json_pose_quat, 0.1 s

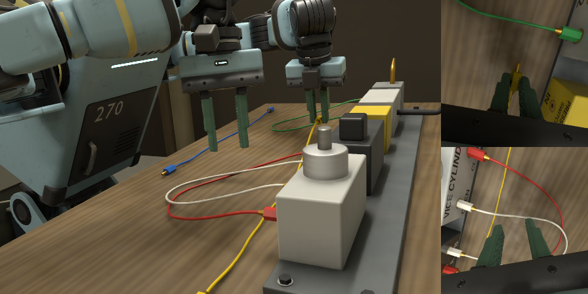R 546 -287 113, 10 -15 -98, -84 -54 0, 32. L 585 64 69, 0 17 -98, 100 0 0, 14. Base. Camera 804 -784 263, -46 84 -27, 89 45 -9
{"right": {"position": [0.546, -0.287, 0.113], "rotation": [0.041, 0.873, -0.479, 0.077], "gripper": 0.032}, "left": {"position": [0.585, 0.064, 0.069], "rotation": [0.062, -0.703, -0.705, -0.062], "gripper": 0.014}, "base": [0.000, 0.000, 0.000]}

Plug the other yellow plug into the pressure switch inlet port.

{"right": {"position": [0.550, -0.270, 0.112], "rotation": [0.043, 0.858, -0.506, 0.076]}, "left": {"position": [0.581, 0.096, 0.077], "rotation": [0.064, -0.703, -0.706, -0.061], "gripper": 0.000}}
